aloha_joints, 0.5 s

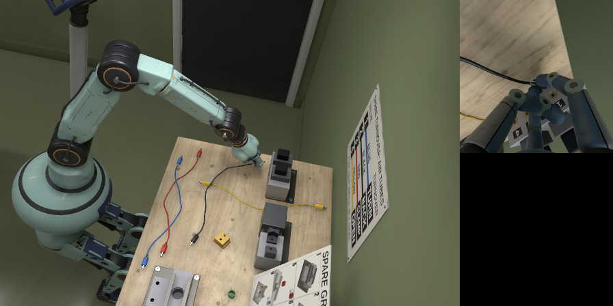R joints -6 13 104 17 25 -31, 551 94 42, 44 19 -88, 81 35 47, 18, tips 0 28 101, 11 2 143, -11 2 144. Torso joints 177. Camera 453 -812 1137, 1 65 -76, 99 10 10
[-0.105, 0.234, 1.818, 0.291, 0.444, -0.543, 0.12, 0.000, 0.028, 0.101, 0.011, 0.002, 0.143, -0.011, 0.002, 0.144, 0.177]

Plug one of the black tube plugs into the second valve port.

[-0.158, 0.161, 1.762, -0.207, 0.625, 0.359, 0.10, 0.000, 0.028, 0.101, -0.009, 0.000, 0.132, 0.008, -0.001, 0.133, 0.177]
